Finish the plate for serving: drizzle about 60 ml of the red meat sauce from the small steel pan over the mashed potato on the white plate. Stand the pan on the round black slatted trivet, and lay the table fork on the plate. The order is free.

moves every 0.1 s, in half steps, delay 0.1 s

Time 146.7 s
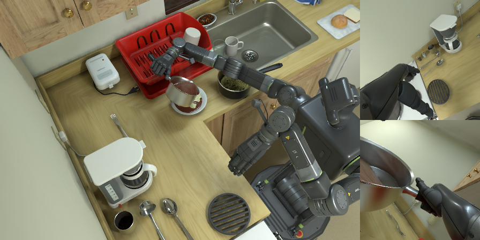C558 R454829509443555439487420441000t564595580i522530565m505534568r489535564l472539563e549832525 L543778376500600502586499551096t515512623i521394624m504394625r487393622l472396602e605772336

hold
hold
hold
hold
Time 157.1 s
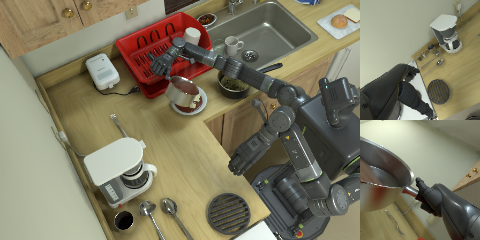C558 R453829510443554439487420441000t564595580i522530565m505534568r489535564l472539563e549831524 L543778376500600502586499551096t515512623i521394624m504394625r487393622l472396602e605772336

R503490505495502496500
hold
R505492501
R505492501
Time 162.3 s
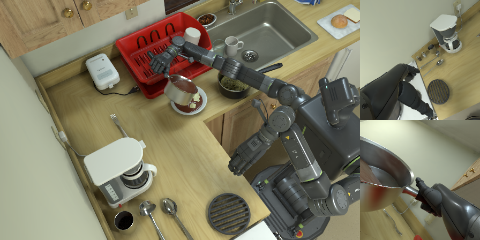C558 R452828511441553439487419442000t564595580i522530565m505534568r489535564l472539563e547830523 L543778376500600502586499551096t515512623i521394624m504394625r487393622l472396602e605772336

hold
hold
hold
hold
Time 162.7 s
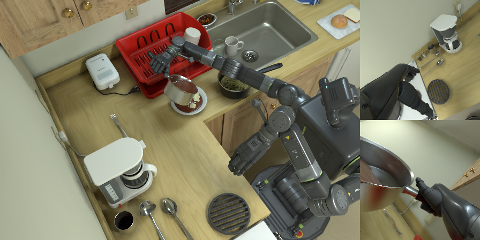C558 R452828511441553439487419442000t564595580i522530565m505534568r489535564l472539563e547830523 L543778376500600502586499551096t515512623i521394624m504394625r487393622l472396602e605772336

hold
hold
hold
hold
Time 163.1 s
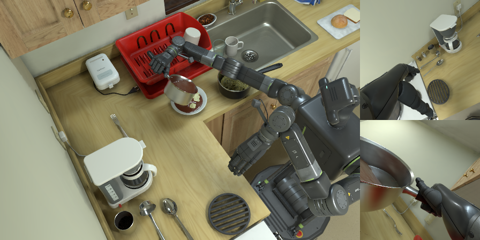C558 R452828511441553439487419442000t564595580i522530565m505534568r489535564l472539563e547830523 L543778376500600502586499551096t515512623i521394624m504394625r487393622l472396602e605772336

hold
hold
hold
hold
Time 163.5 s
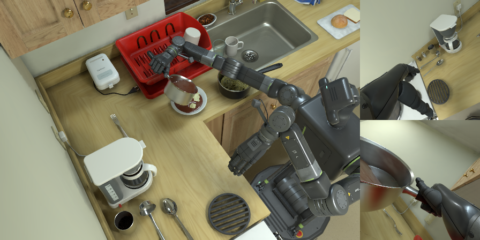C558 R452828511441553439487419442000t564595580i522530565m505534568r489535564l472539563e547830523 L543778376500600502586499551096t515512623i521394624m504394625r487393622l472396602e605772336

hold
hold
hold
hold
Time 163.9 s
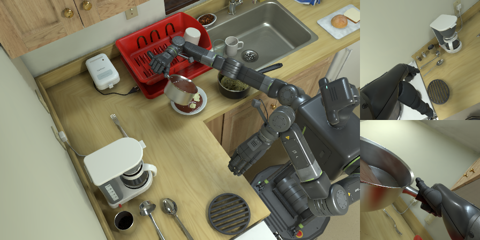C558 R452828511441553439487419442000t564595580i522530565m505534568r489535564l472539563e547830523 L543778376500600502586499551096t515512623i521394624m504394625r487393622l472396602e605772336

hold
hold
hold
hold
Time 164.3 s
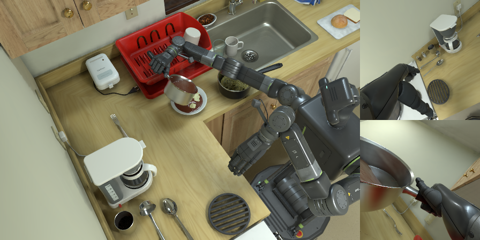C558 R452828511441553439487419442000t564595580i522530565m505534568r489535564l472539563e547830523 L543778376500600502586499551096t515512623i521394624m504394625r487393622l472396602e605772336

hold
hold
hold
hold
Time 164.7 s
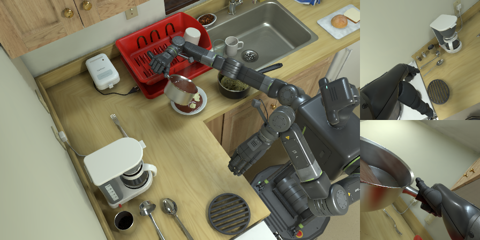C558 R452828511441553439487419442000t564595580i522530565m505534568r489535564l472539563e547830523 L543778376500600502586499551096t515512623i521394624m504394625r487393622l472396602e605772336

hold
hold
hold
hold
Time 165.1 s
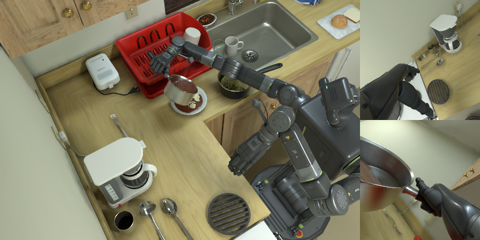C558 R452828511441553439487419442000t564595580i522530565m505534568r489535564l472539563e547830523 L543778376500600502586499551096t515512623i521394624m504394625r487393622l472396602e605772336

hold
hold
hold
hold
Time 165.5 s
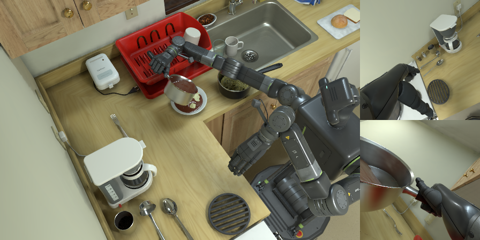C558 R452828511441553439487419442000t564595580i522530565m505534568r489535564l472539563e547830523 L543778376500600502586499551096t515512623i521394624m504394625r487393622l472396602e605772336

hold
hold
hold
hold
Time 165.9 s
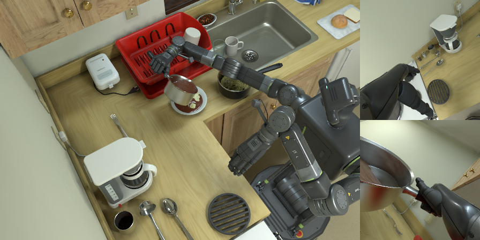C558 R452828511441553439487419442000t564595580i522530565m505534568r489535564l472539563e547830523 L543778376500600502586499551096t515512623i521394624m504394625r487393622l472396602e605772336

hold
hold
hold
hold
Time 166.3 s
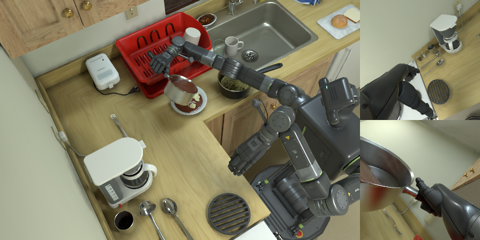C558 R452828511441553439487419442000t564595580i522530565m505534568r489535564l472539563e547830523 L543778376500600502586499551096t515512623i521394624m504394625r487393622l472396602e605772336

hold
hold
hold
hold
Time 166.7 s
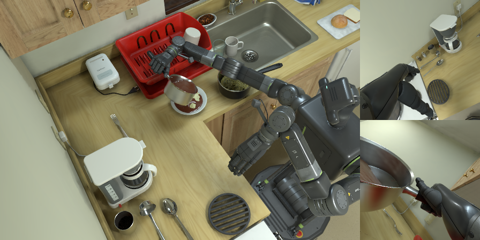C558 R452828511441553439487419442000t564595580i522530565m505534568r489535564l472539563e547830523 L543778376500600502586499551096t515512623i521394624m504394625r487393622l472396602e605772336

hold
hold
hold
hold
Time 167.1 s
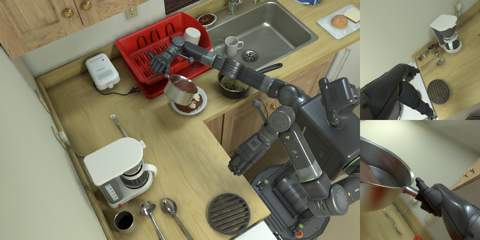C558 R452828511441553439487419442000t564595580i522530565m505534568r489535564l472539563e547830523 L543778376500600502586499551096t515512623i521394624m504394625r487393622l472396602e605772336

hold
hold
hold
hold
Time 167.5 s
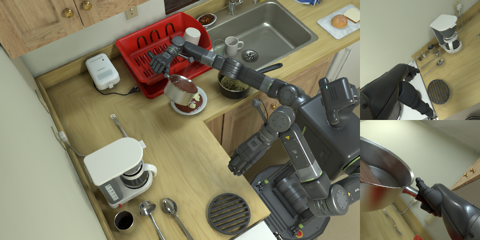C558 R452828511441553439487419442000t564595580i522530565m505534568r489535564l472539563e547830523 L543778376500600502586499551096t515512623i521394624m504394625r487393622l472396602e605772336

hold
hold
hold
hold
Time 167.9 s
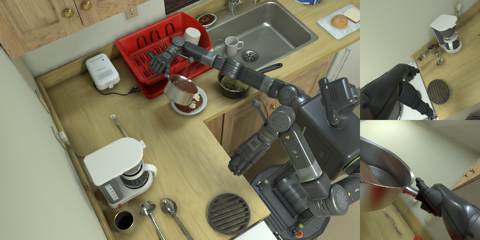C558 R452828511441553439487419442000t564595580i522530565m505534568r489535564l472539563e547830523 L543778376500600502586499551096t515512623i521394624m504394625r487393622l472396602e605772336

hold
hold
hold
hold
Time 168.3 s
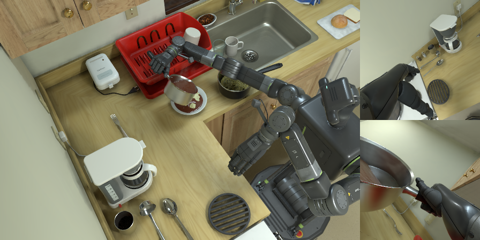C558 R452828511441553439487419442000t564595580i522530565m505534568r489535564l472539563e547830523 L543778376500600502586499551096t515512623i521394624m504394625r487393622l472396602e605772336

hold
hold
hold
hold
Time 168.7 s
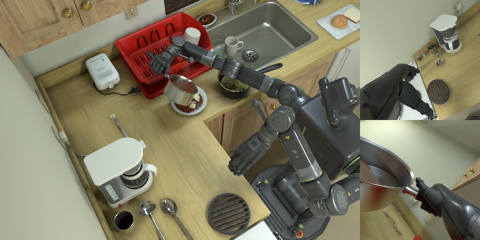C558 R452828511441553439487419442000t564595580i522530565m505534568r489535564l472539563e547830523 L543778376500600502586499551096t515512623i521394624m504394625r487393622l472396602e605772336

hold
hold
hold
hold
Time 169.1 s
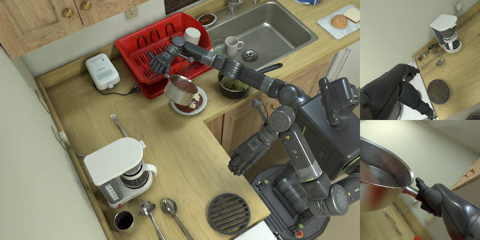C558 R452828511441553439487419442000t564595580i522530565m505534568r489535564l472539563e547830523 L543778376500600502586499551096t515512623i521394624m504394625r487393622l472396602e605772336

hold
hold
hold
hold
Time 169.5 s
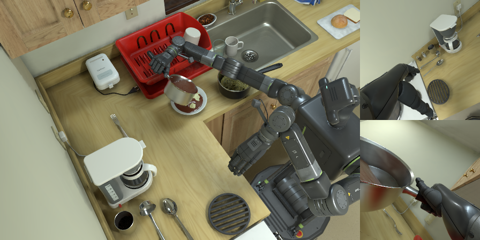C558 R452828511441553439487419442000t564595580i522530565m505534568r489535564l472539563e547830523 L543778376500600502586499551096t515512623i521394624m504394625r487393622l472396602e605772336

hold
hold
hold
hold
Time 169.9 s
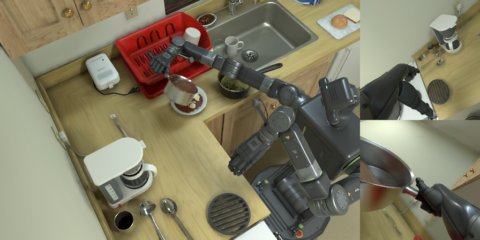C558 R452828511441553439487419442000t564595580i522530565m505534568r489535564l472539563e547830523 L543778376500600502586499551096t515512623i521394624m504394625r487393622l472396602e605772336

hold
hold
hold
hold
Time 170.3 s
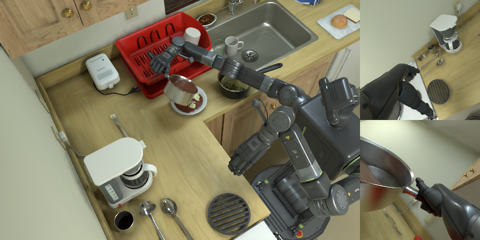C558 R452828511441553439487419442000t564595580i522530565m505534568r489535564l472539563e547830523 L543778376500600502586499551096t515512623i521394624m504394625r487393622l472396602e605772336

hold
hold
hold
hold
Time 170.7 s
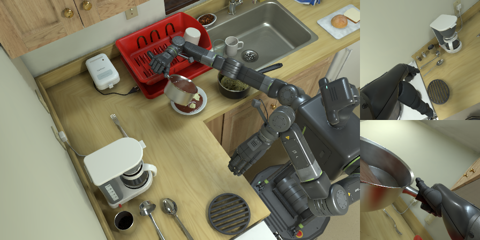C558 R452828511441553439487419442000t564595580i522530565m505534568r489535564l472539563e547830523 L543778376500600502586499551096t515512623i521394624m504394625r487393622l472396602e605772336

hold
hold
hold
hold
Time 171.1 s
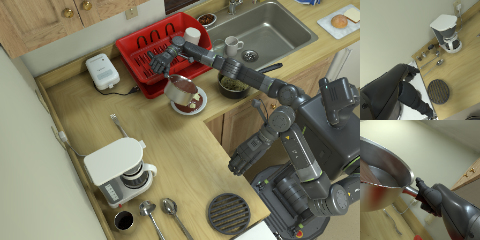C558 R452828511441553439487419442000t564595580i522530565m505534568r489535564l472539563e547830523 L543778376500600502586499551096t515512623i521394624m504394625r487393622l472396602e605772336

hold
hold
hold
hold
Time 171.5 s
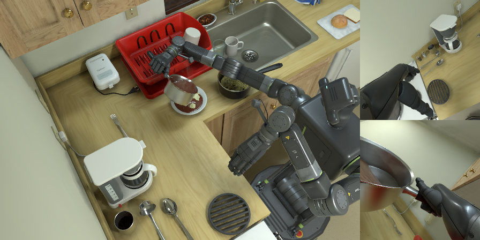C558 R452828511441553439487419442000t564595580i522530565m505534568r489535564l472539563e547830523 L543778376500600502586499551096t515512623i521394624m504394625r487393622l472396602e605772336

hold
hold
hold
hold
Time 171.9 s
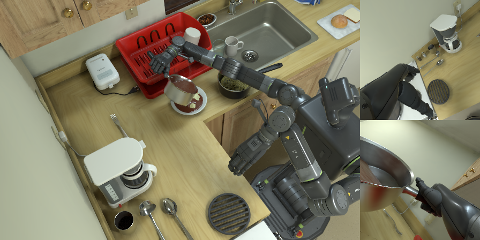C558 R452828511441553439487419442000t564595580i522530565m505534568r489535564l472539563e547830523 L543778376500600502586499551096t515512623i521394624m504394625r487393622l472396602e605772336

hold
hold
hold
hold
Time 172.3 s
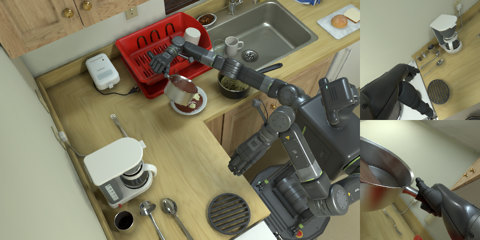C558 R452828511441553439487419442000t564595580i522530565m505534568r489535564l472539563e547830523 L543778376500600502586499551096t515512623i521394624m504394625r487393622l472396602e605772336

hold
hold
hold
hold
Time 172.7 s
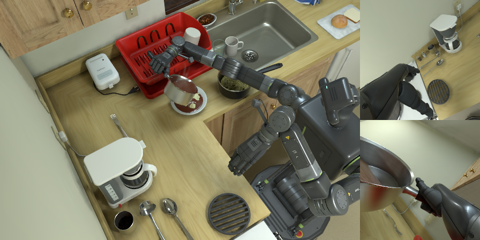C558 R452828511441553439487419442000t564595580i522530565m505534568r489535564l472539563e547830523 L543778376500600502586499551096t515512623i521394624m504394625r487393622l472396602e605772336

hold
hold
hold
hold
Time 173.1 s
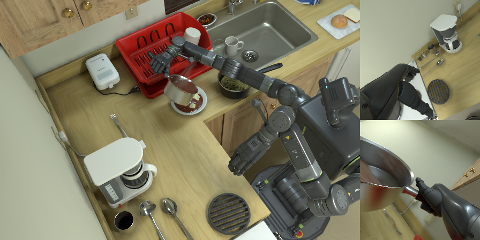C558 R452828511441553439487419442000t564595580i522530565m505534568r489535564l472539563e547830523 L543778376500600502586499551096t515512623i521394624m504394625r487393622l472396602e605772336

hold
hold
R508494498
R508494498499500494500
